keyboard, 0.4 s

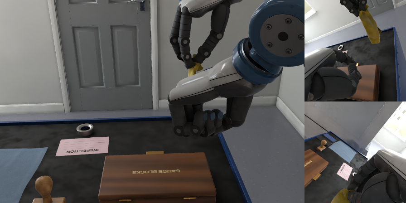R 94 243 738, -16 98 -8, -98 -17 -11, 0, tips 22 62 174, 31 80 178, 5 76 176, -17 74 172, -39 76 155. L 102 322 474, 1 100 -1, 59 -1 -81, 0, tips 47 -111 134, 41 -156 172, 8 -57 90, -14 -54 83, -31 -53 77. Camera 453, -1 43 90, 100 2 0

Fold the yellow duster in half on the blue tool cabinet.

-
